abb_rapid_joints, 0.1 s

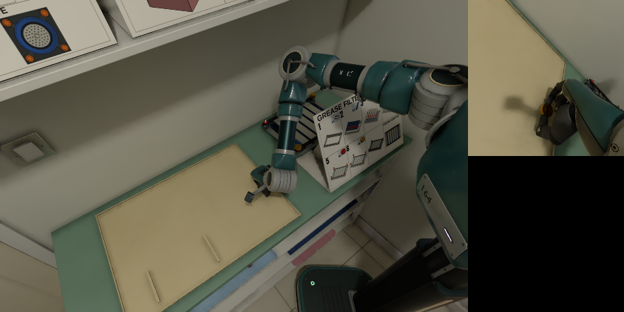R joints 75 50 -128 113 -146 86 -36, 390 -282 866, -9 -9 -99, 53 -85 3, 11, tips 18 28 106, 18 65 108, 6 45 63, -10 43 56, -22 42 51. Torso joints 843. Base. Camera 416 225 1649, 8 -65 -76, -100 -4 -7
MoveAbsJ [74.7,50.1,-128.4,113.3,-146.4,85.5,-36.3], vmax, fine, tool0;
g_MoveTo 11.4;
Set_thumb [17.8,28.4,106.3];
Set_index [18.1,64.7,108.1];
Set_middle [6.3,44.8,62.8];
Set_ring [-10.4,43.3,55.7];
Set_little [-21.8,41.8,51.0];
Set_torso [842.9];
Set_base [0.0,0.0,0.0];

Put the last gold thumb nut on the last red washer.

MoveAbsJ [75.7,46.5,-129.2,111.8,-144.2,87.1,-42.2], vmax, fine, tool0;
g_MoveTo 0.0;
Set_thumb [17.4,31.1,104.9];
Set_index [19.0,58.8,105.2];
Set_middle [6.3,44.8,62.7];
Set_ring [-10.6,43.7,55.4];
Set_little [-21.3,41.4,51.1];
Set_base [0.0,0.1,0.0];
